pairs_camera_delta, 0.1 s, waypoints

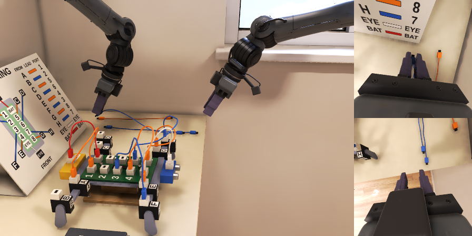R 101 -29 1085, -50 78 39, 12 -38 92, 32. L -271 -30 1178, -42 82 39, 11 -38 92, 13. Base. Camera 504, 0 -92 -38

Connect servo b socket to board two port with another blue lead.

R: position x=+0 y=+1 z=-1 | L: position x=+6 y=-5 z=-4 rotation rx=-0.7 ry=+2.7 rz=-6.6 grip=-13 | base forward=+0 left=+0 turn_left=+0.0
